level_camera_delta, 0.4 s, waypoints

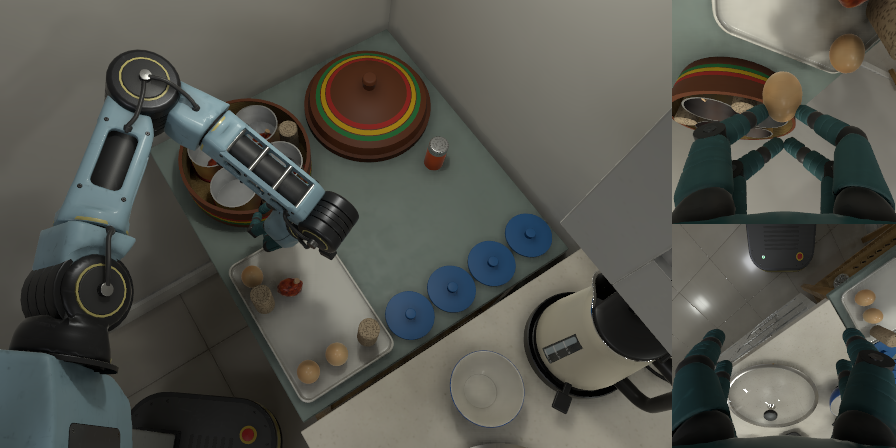R -41 799 -73, 0 100 0, 8 0 100, 112, tips 19 -66 131, 19 66 131, -19 66 131, -19 -66 131. L -120 916 384, -50 79 35, -57 0 -82, 23, tips 19 18 131, 19 -22 131, -19 -8 127, -19 7 127. Base. Camera 1898, 0 93 38, 100 0 0

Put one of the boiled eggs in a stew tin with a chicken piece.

R500500500500500500500 L492492677501546501485t500491497i500514496m500501500r500499500 B500500500
